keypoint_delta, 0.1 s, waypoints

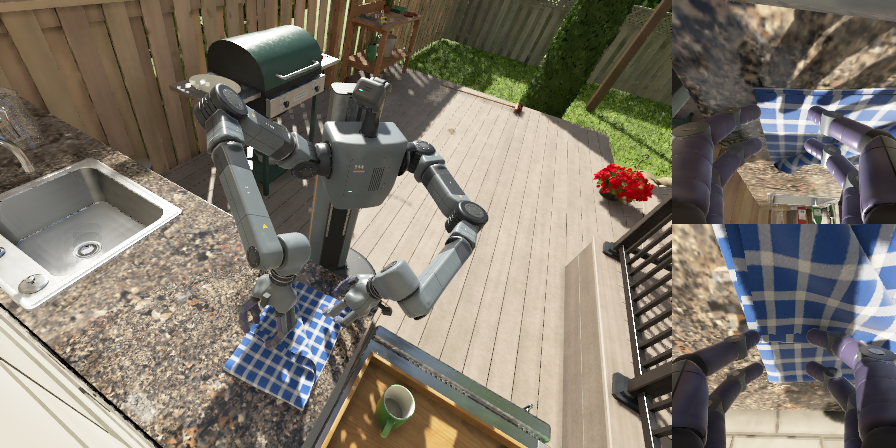R -81 825 408, -20 93 -31, 87 3 -48, 53, tips 22 -36 176, 22 36 176, -22 36 176, -22 -36 176. L 125 828 507, -41 88 23, -44 3 -90, 54, tips 22 36 176, 22 -36 176, -22 -36 176, -22 37 176. Camera 864, 10 69 71, 99 -14 0

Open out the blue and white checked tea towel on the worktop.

R500509501496500502504499497t500500500i500500500m500500500r500500500 L500509501t500500500i500500500m500500500r500500500
